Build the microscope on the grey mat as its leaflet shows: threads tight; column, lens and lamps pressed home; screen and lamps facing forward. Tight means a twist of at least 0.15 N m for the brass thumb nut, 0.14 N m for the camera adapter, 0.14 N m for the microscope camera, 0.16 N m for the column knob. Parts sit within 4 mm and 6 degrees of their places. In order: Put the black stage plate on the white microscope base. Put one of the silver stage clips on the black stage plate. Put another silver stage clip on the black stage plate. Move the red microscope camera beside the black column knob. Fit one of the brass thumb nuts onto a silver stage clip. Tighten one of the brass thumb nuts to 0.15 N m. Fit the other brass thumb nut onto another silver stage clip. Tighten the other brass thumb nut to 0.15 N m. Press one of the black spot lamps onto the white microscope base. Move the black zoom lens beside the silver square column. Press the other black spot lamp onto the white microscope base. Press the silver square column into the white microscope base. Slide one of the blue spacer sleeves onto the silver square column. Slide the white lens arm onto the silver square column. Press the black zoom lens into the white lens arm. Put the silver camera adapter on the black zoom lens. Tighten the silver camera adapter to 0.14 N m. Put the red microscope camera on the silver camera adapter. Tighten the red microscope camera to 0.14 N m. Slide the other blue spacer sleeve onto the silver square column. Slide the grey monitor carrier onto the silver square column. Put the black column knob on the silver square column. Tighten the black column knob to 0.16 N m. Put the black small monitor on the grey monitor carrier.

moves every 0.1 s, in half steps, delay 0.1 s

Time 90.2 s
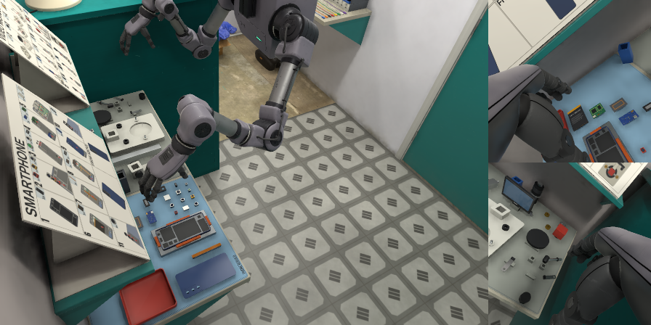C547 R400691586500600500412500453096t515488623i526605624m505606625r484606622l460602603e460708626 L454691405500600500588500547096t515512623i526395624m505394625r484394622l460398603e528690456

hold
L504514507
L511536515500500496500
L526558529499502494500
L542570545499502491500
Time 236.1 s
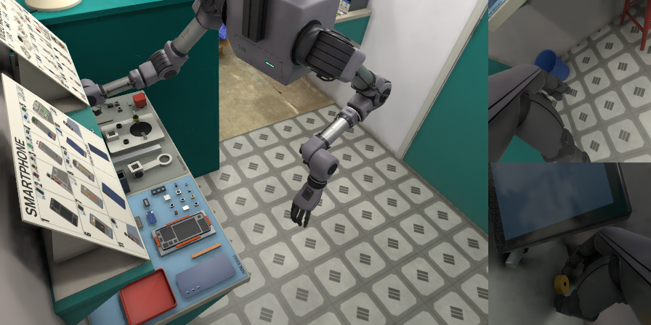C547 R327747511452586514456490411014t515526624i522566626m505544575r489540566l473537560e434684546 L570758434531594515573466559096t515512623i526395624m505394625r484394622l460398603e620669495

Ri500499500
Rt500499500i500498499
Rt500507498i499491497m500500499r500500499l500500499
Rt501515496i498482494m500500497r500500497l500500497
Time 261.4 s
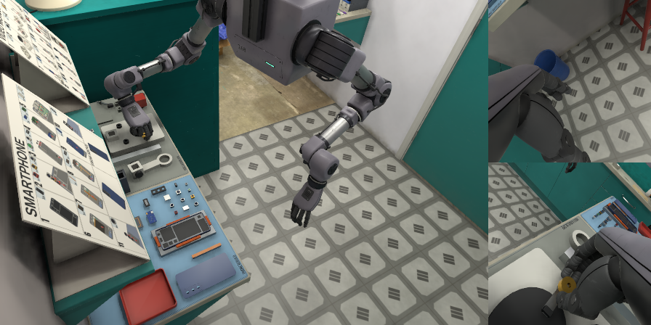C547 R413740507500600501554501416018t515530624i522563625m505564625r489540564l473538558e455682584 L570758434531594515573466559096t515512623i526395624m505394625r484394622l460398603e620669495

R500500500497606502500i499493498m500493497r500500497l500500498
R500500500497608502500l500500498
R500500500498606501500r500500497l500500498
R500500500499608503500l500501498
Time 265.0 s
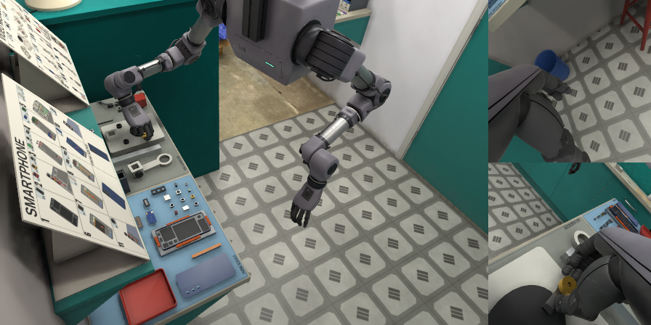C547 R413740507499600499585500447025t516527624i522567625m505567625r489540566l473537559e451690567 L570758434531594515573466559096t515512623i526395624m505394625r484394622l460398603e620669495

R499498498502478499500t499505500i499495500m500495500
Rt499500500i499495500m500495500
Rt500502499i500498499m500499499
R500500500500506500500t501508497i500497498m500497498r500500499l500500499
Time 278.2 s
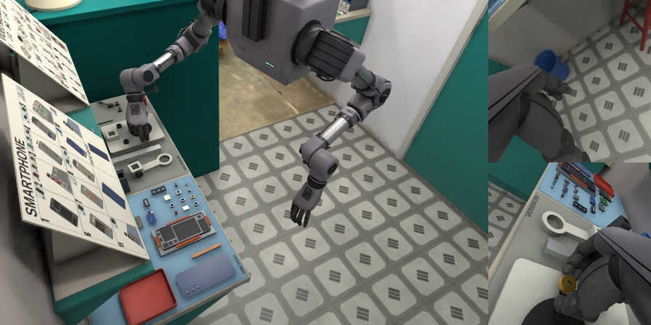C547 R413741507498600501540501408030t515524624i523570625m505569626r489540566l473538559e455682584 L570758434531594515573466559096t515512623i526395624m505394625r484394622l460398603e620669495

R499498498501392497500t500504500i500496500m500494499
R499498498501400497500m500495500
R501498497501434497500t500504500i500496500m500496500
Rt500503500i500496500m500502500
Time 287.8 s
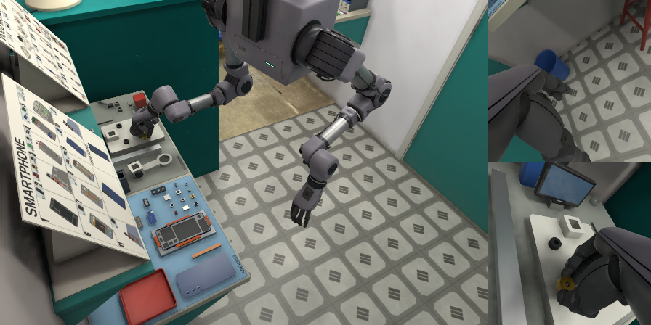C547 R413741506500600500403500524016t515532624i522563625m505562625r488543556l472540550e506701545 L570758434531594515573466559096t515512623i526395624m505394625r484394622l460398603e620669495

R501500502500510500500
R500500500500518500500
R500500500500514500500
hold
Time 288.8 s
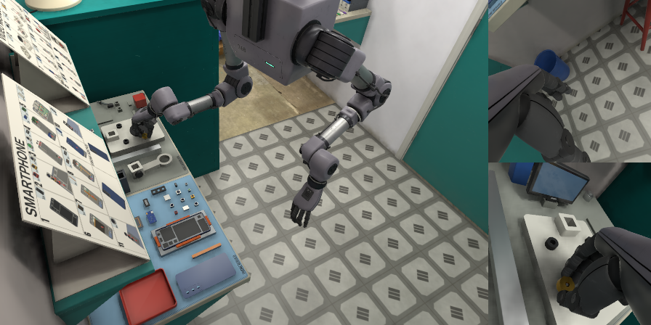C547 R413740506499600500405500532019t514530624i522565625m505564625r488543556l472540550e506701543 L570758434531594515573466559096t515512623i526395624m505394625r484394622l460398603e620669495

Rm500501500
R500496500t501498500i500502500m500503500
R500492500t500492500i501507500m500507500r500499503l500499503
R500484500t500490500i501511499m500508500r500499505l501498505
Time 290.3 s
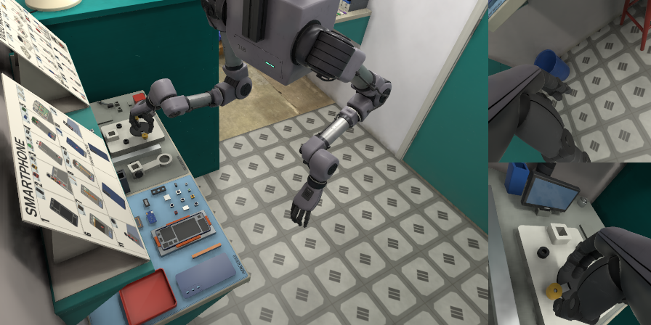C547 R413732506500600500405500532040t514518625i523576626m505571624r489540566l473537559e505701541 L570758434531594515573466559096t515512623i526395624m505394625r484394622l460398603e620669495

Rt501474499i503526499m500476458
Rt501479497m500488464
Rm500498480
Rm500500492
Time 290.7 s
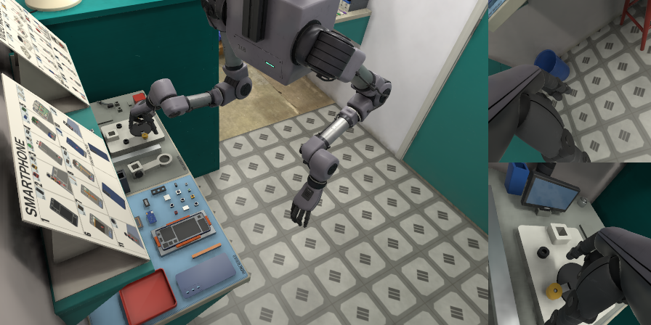C547 R413732506500600500405500532068t515490624i526602625m505544579r489540566l473537559e505701541 L570758434531594515573466559096t515512623i526395624m505394625r484394622l460398603e620669495

hold
R500498500t500502500i500499500
R494492506498506501500t500505501i500495500
R485488513495516503500t499508501i499492500
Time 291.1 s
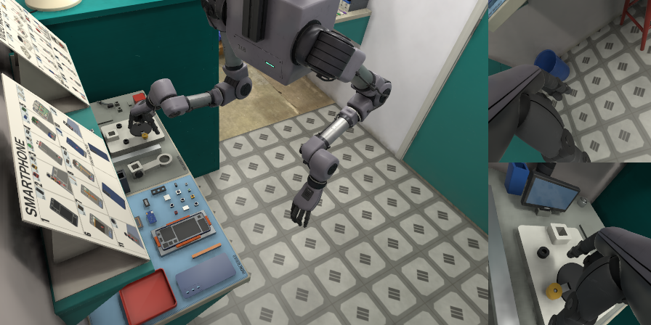C547 R413732507500600500406500533068t516489623i525601626m505544574r489540566l473537559e504701541 L570758434531594515573466559096t515512623i526395624m505394625r484394622l460398603e620669495

R473492522494526506500t499510501i499493499
R468500528494532506500t500511500
R465508532494534506500t500511500i499495499
R464510534492534507500t500511500i499493500
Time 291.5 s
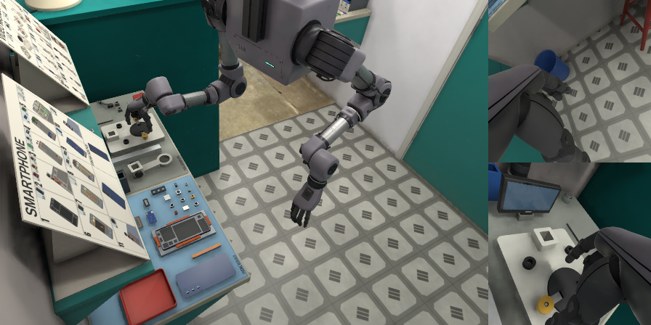C547 R407731511495600495414498551052t515501624i525591626m505544574r489540566l473537559e496702546 L570758434531594515573466559096t515512623i526395624m505394625r484394622l460398603e620669495

R464510537493534508500t500511500i499490500
R465508536495534507500t500511500i499489500
R465506536496534509500t500511500i499489500
R465506539494534510500t500509500i499489500
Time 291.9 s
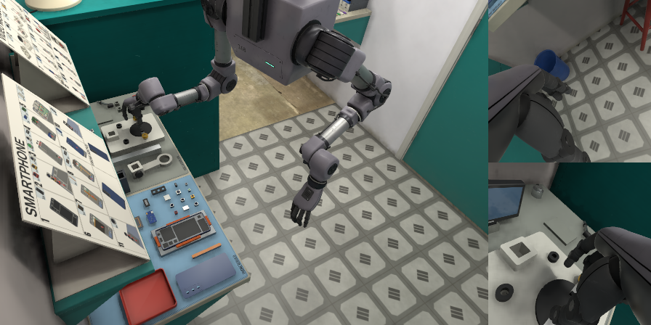C547 R399733519488599492430497572033t515514624i523580626m505544574r489540566l473537559e487702553 L570758434531594515573466559096t515512623i526395624m505394625r484394622l460398603e620669495

R467506542494536510500t500508500i499489500
R468506544494536510500t500507500i500495500
R470504540494534510500t500503500i500495500
R470506540494534510500t500503500i500497500
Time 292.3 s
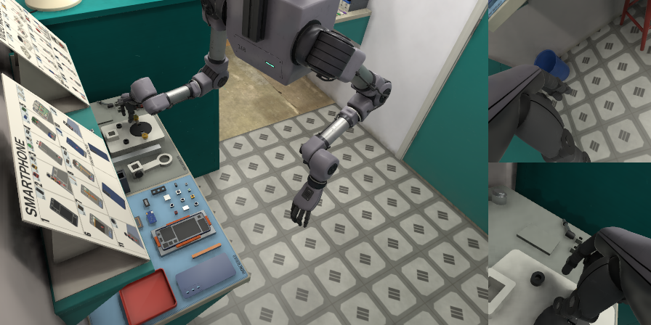C547 R391734528478597492452496588018t515524624i522569626m505544574r489540566l473537559e479700559 L570758434531594515573466559096t515512623i526395624m505394625r484394622l460398603e620669495

R472506539493534508500t500499500i500498500
R472506539493534508500t500506499i499493498m500500499r500500499l500500499
R471506538492534507500t500501500i500499500m500499500r500500501l500501500
R469506534491536505500t500501500i500498500m500499500r500500501
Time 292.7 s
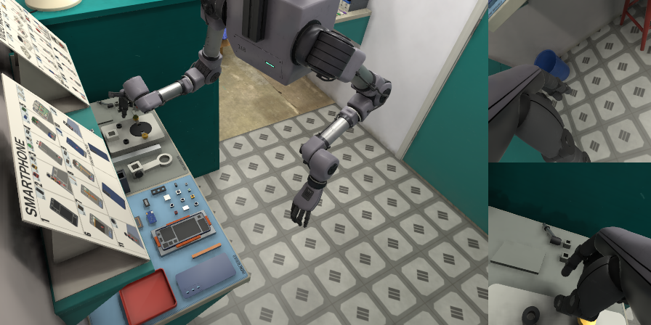C547 R385735537470595494476499597012t515527624i522564625m505544574r489540565l473537559e470697563 L570758434531594515573466559096t515512623i526395624m505394625r484394622l460398603e620669495

R469504534493536504500t500505499i499496499m500500499r500500499l500500499
R469504534494534506500t500501500i500501500m500501500r500501500l500499500
R466502533492534507500
R464500534494536506500t500498501m500500501r500500501l500500501
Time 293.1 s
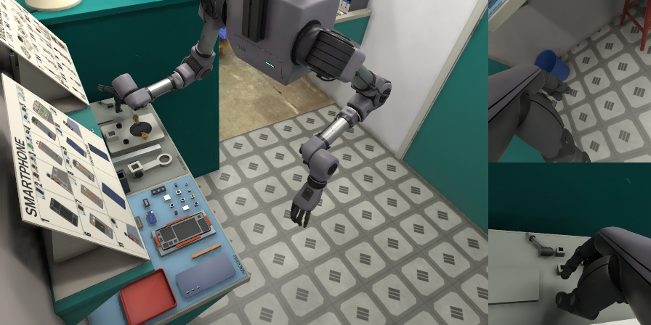C547 R378737545464593497503504600009t515529624i522562625m505544574r489540566l473537559e461694565 L570758434531594515573466559096t515512623i526395624m505394625r484394622l460398603e620669495

R464496534494534506500
R467494535494534506500
R466492538494536506500i500501500
R467492535494534506500
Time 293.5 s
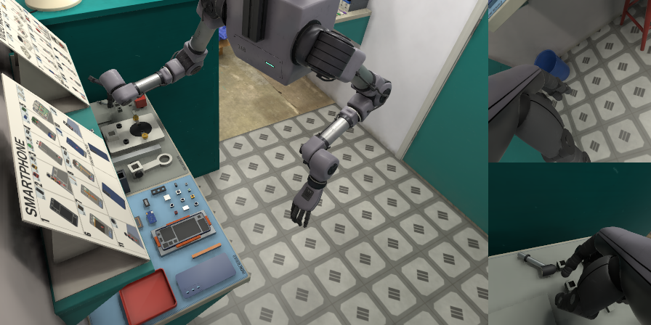C547 R370736553460592503529510595012t515528625i522565625m505543574r489540566l473537560e451690566 L570758434531594515573466559096t515512623i526395624m505394625r484394622l460398603e620669495

R468496537496534505500
R471500538496534505500
R475506528498526504500
R481512520499518503500
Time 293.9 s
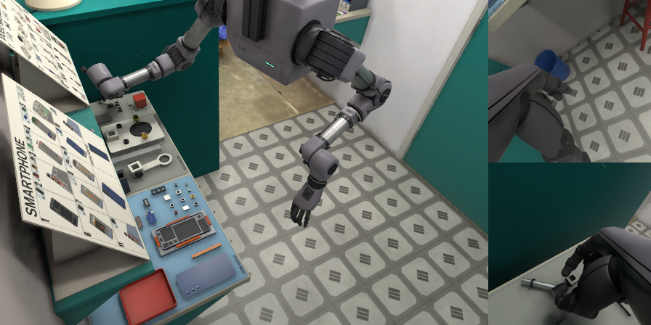C547 R363735561458590510551515584012t515527625i522566625m505543574r489540566l473538560e444686565 L570758434531594515573466559096t515512623i526395624m505394625r484394622l460398603e620669495

R493512508499508503500
hold
hold
hold
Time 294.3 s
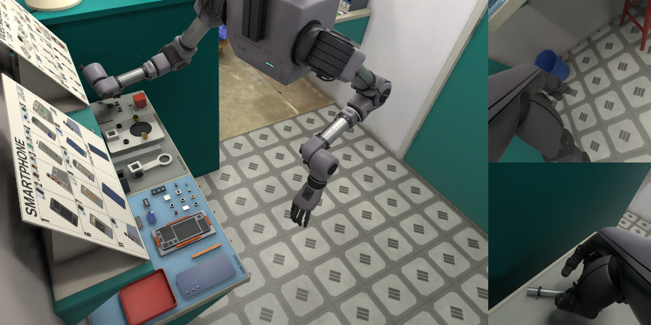C547 R361737563457590511556516582012t515527625i522566625m505543574r489540566l473538560e443686565 L570758434531594515573466559096t515512623i526395624m505394625r484394622l460398603e620669495

R494518501
R490538503
R489542502
R492534502502500499500t500503500i500499500
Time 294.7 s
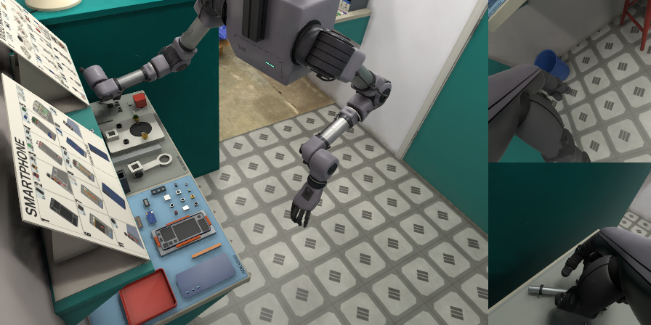C547 R360742563458590511556516582012t515527625i522566625m505543574r489540566l473538560e442687561 L570758434531594515573466559096t515512623i526395624m505394625r484394622l460398603e620669495

R493528504t500506500i500496500
R495520503500500500500
R498512501t500505500i500496500
Rt500505500i500496500
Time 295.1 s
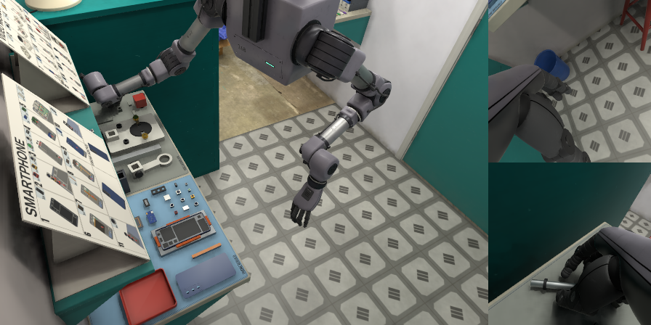C547 R359748564458590512556515582005t515533625i522562625m505543574r489540566l473538560e442687557 L570758434531594515573466559096t515512623i526395624m505394625r484394622l460398603e620669495

Rt500505500i500496500
Rt500505500i500496500
R500500500t500505500i500495500
Rt500502499i500499500
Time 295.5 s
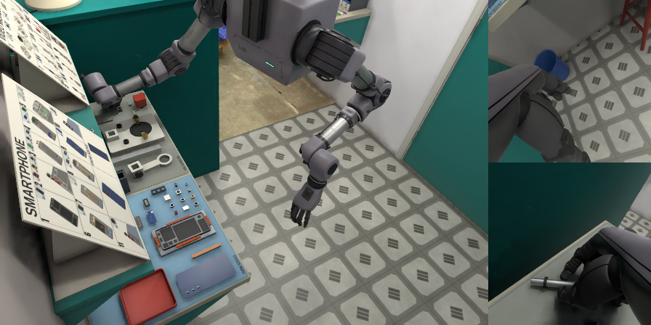C547 R359748564458590512556515582000t515537625i521559626m505543574r489540566l473538560e442687557 L570758434531594515573466559096t515512623i526395624m505394625r484394622l460398603e620669495

Rt501512496i499490496m500500498r500500498l500500499
Rt503522490i499480490m500500497r500500497l500500497
R500496500t504528487i498474486m500500497
R499476498m500500497r500500497
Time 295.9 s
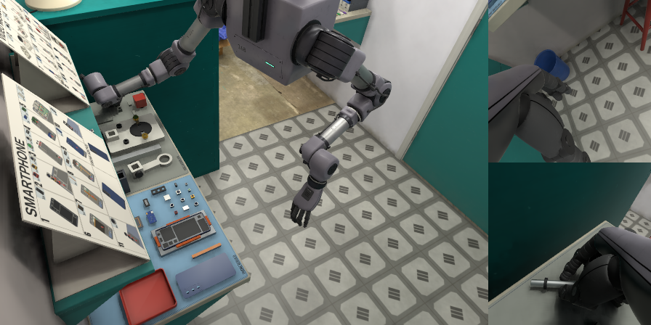C547 R359748564458590512556515582000t513540624i521557625m505543572r489540564l473538558e442687557 L570758434531594515573466559096t515512623i526395624m505394625r484394622l460398603e620669495

R501458497503496498500i498475487m500500497r500500497l500500498
R505464493509484492500t508526488m500500497l500500498
R508476486515474487500t510525488m500500497r500500497l500500498
R511488480519470485500m500500497l500500498
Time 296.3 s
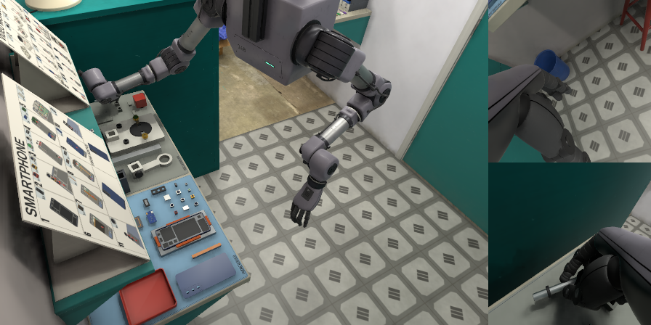C547 R359741562460591513549509586000t509541623i521555624m505544569r489540561l473538555e443688559 L570758434531594515573466559096t515512623i526395624m505394625r484394622l460398603e620669495

R511494480519470485500
R512496481519472485500t512525488m500500497r500501497l500501498
R512496481519472485500
R511496480521472484500
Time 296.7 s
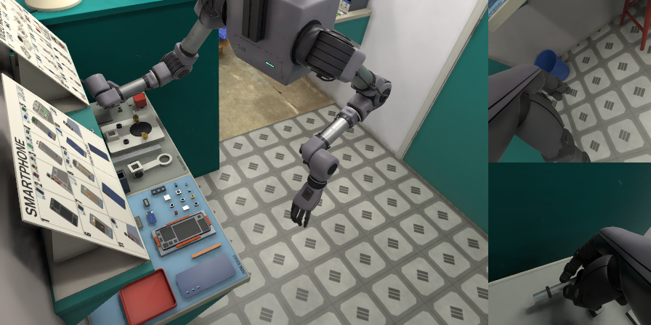C547 R362739558468593518529491595000t510541623i521555624m505544565r488541558l473538553e446691554 L570758434531594515573466559096t515512623i526395624m505394625r484394622l460398603e620669495

R513496479521472484500t512525488m500501498r500501499l500501498
R512496477521474484500
R513496479522474485500
R512494477522474485500
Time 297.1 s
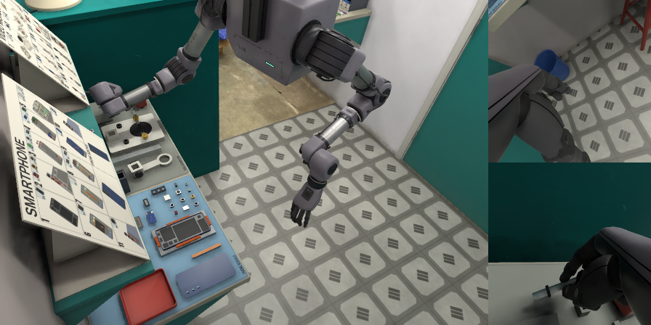C547 R365738554476593527507474596000t511541623i521555625m505545563r488542556l472539551e450694549 L570758434531594515573466559096t515512623i526395624m505394625r484394622l460398603e620669495

R513492479521474484500t513526488r500501499l500501500
R513492479521474484500
R513492479522474483500t512523490i498478489
R511492480523474484500t511526488i498475487
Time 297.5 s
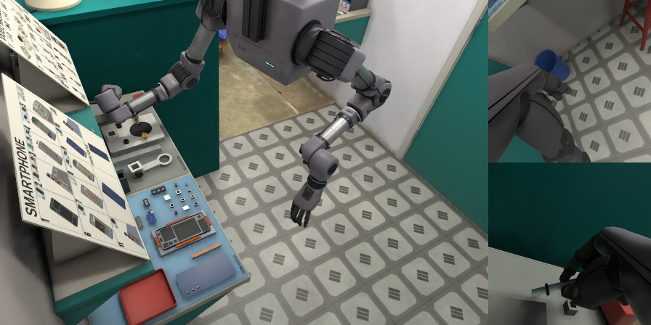C547 R368736549481591537484460590000t513540624i521555625m505545563r488543555l472540551e454696546 L570758434531594515573466559096t515512623i526395624m505394625r484394622l460398603e620669495

R511492480523474484500t510524489i498478489
R512492481522474485500t509523490i498479490
R511492480522472485500t509520492i499483492
R510492481521472484500t507513495i499489495m500501499
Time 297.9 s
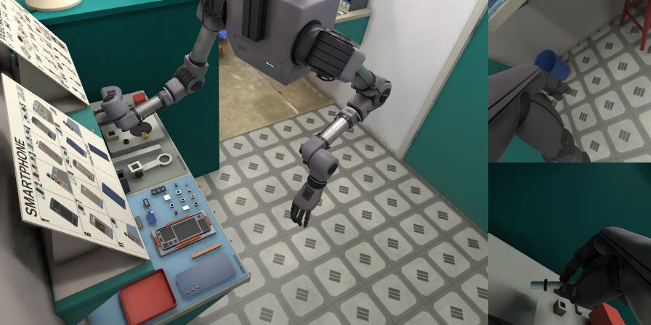C547 R371734545483585549461448576000t515539624i521556625m505545563r488543555l472540551e460698544 L570758434531594515573466559096t515512623i526395624m505394625r484394622l460398603e620669495

R510492481519474485500t507516494i499486494
R509492479519472485500t504514495i499488495
R510492478519472485500t503512496
R510494478518472483500t502515494i499485493
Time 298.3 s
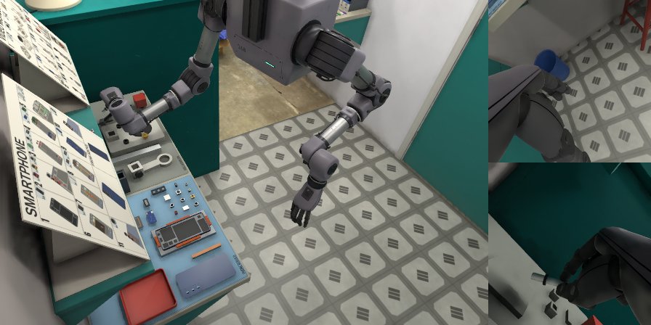C547 R373732541482579558440444557000t518539624i521557625m505546562r488543555l472540551e465700544 L570758434531594515573466559096t515512623i526395624m505394625r484394622l460398603e620669495

R510494478518472483500t502513495i499487495
R512494477520472482500i499488495
R514494476520472482500t503515494i499486494
R513494474520472482500t502512495i499488495
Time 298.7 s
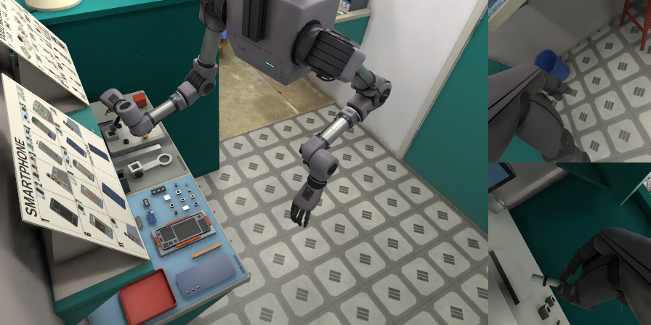C547 R375730536479573565423447535000t518539624i521557625m505546562r488543555l472540551e471701545 L570758434531594515573466559096t515512623i526395624m505394625r484394622l460398603e620669495

R514494476520474482500t502514495i499487495m500500501
R514492476521474484500t502512496i499488495
R514490476521474484500t503515495i499486494
R516490475521474484500t502512496i499488495
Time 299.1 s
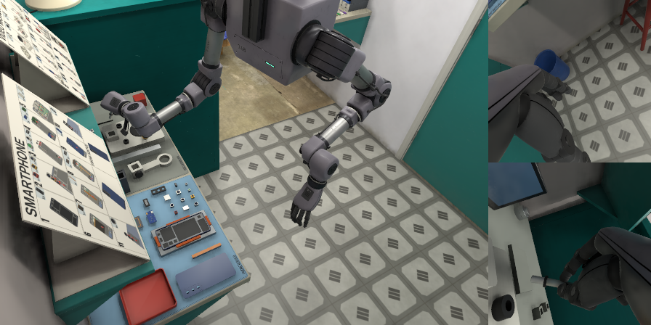C547 R378728531475565571411455510000t517539624i521556625m505546563r488543555l472540551e476702545 L570758434531594515573466559096t515512623i526395624m505394625r484394622l460398603e620669495

R516490475522474485500t503515495i499486494
R515492478523474487500t502513495i499487495m500499500
R515492478523474487500t502507497i499493497m500499501r500499502l500500501
R515494478524474486500t499504498i500498499m500499503r500499503l500499502
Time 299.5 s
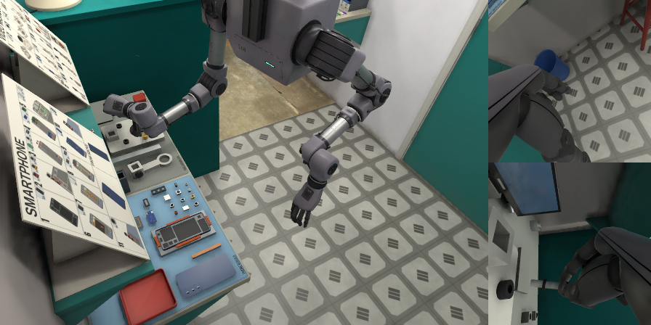C547 R381726526467556576407465485000t517543623i521553624m505545563r488543555l472540551e483703545 L570758434531594515573466559096t515512623i526395624m505394625r484394622l460398603e620669495

R515500478523476487500t499505498i500496498m500499504r500499504l500499503
R497500506493506504500t498499501i500502502m500499510r500498509l501498508
Rt499500502i500501502
Ri500500501
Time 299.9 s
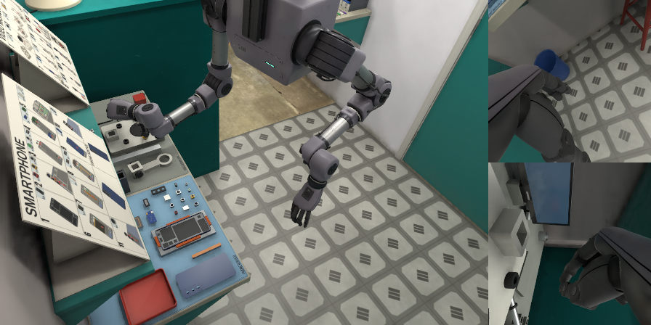C547 R382725525464553577408469479000t515542623i521554625m505543570r489540563l473538557e483703545 L570758434531594515573466559096t515512623i526395624m505394625r484394622l460398603e620669495

R502502499i500496500
Rt500502499i499495499
R500494500t501505498i500496498
R498478501t500499499i500502499
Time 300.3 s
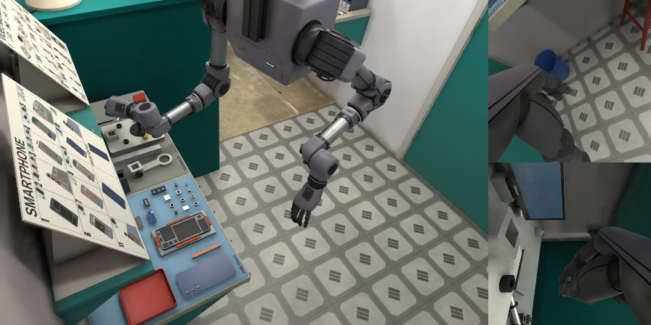C547 R382725525465554576407468479000t515542625i521553626m505544574r489540566l473538560e483703545 L570758434531594515573466559096t515512623i526395624m505394625r484394622l460398603e620669495

R500460500t500490500i501509500
R500438500t500485500i501512501
R500430500
R500440500
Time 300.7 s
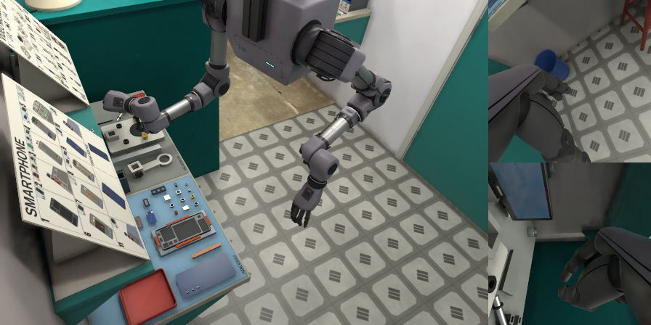C547 R382715525464554576407468479006t515532624i522562626m505544574r489540566l473538560e483703545 L570758434531594515573466559096t515512623i526395624m505394625r484394622l460398603e620669495

R500462500
R500482500
hold
hold
